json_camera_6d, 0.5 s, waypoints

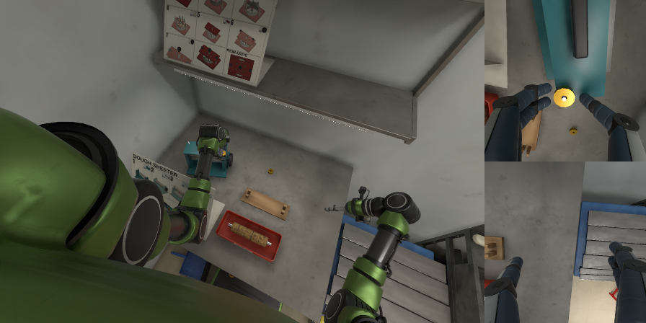R 427 214 818, 8 40 91, 96 22 -17, 126, tips 0 -75 146, 12 74 147, -12 74 147. L -96 -46 993, 1 54 84, 31 -80 51, 42, tips 0 30 146, 12 -29 147, -12 -29 147. Base. Head 26 57. Camera 1834, 0 -54 -84
{"right": {"position": [0.427, 0.214, 0.818], "rotation": [0.266, -0.892, 0.366, 0.961, 0.215, -0.174], "gripper": 0.126, "thumb": [0.000, -0.075, 0.146], "index": [0.012, 0.074, 0.147], "middle": [-0.012, 0.074, 0.147]}, "left": {"position": [-0.096, -0.046, 0.993], "rotation": [-0.951, -0.258, 0.171, 0.310, -0.802, 0.510], "gripper": 0.042, "thumb": [0.000, 0.030, 0.146], "index": [0.012, -0.029, 0.147], "middle": [-0.012, -0.029, 0.147]}, "base": [0.000, 0.000, 0.000], "head": [0.451, 0.999]}

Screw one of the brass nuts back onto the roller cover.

{"right": {"position": [0.427, 0.214, 0.818], "rotation": [0.266, -0.892, 0.366, 0.961, 0.215, -0.174], "gripper": 0.126, "thumb": [0.000, -0.075, 0.146], "index": [0.012, 0.074, 0.147], "middle": [-0.012, 0.074, 0.147]}, "left": {"position": [-0.096, -0.046, 0.993], "rotation": [-0.951, -0.259, 0.171, 0.310, -0.802, 0.510], "gripper": 0.025, "thumb": [0.000, 0.021, 0.146], "index": [0.012, -0.020, 0.147], "middle": [-0.012, -0.020, 0.147]}, "base": [0.000, 0.000, 0.000], "head": [0.448, 0.999]}
